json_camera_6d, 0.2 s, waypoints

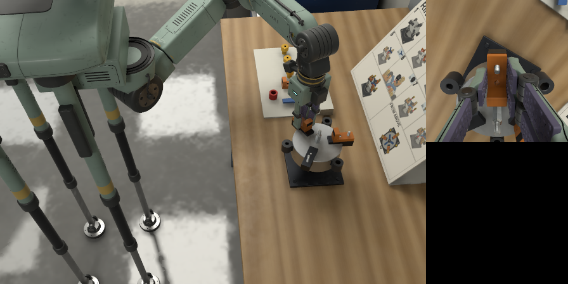R 227 -58 1150, 4 61 79, 84 -44 30, 21. Base. Camera 1009, -4 -61 -79
{"arm": {"position": [0.227, -0.058, 1.150], "rotation": [-0.536, -0.658, 0.529, 0.843, -0.444, 0.303], "gripper": 0.021}, "base": [0.000, 0.000, 0.000]}

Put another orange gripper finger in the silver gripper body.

{"arm": {"position": [0.227, -0.058, 1.149], "rotation": [-0.536, -0.658, 0.529, 0.844, -0.443, 0.304], "gripper": 0.033}, "base": [0.000, 0.000, 0.000]}
